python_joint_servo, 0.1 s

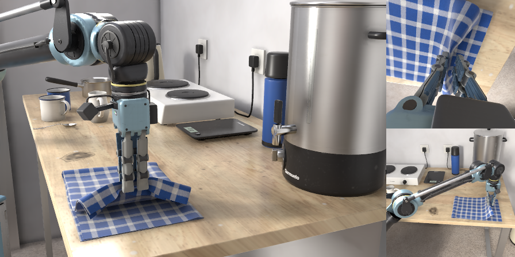R joints 16 50 79 0 89 -59, 1146 -249 954, 1 0 -100, 68 -73 1, 16. Camera 1556 -955 1273, -36 89 -26, 93 38 0
arm.servo_j([0.275, 0.873, 1.386, 0.008, 1.548, -1.029])
arm.gripper.move(0.016)

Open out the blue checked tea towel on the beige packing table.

arm.servo_j([0.270, 0.853, 1.383, 0.007, 1.547, -1.024])
arm.gripper.move(0.008)
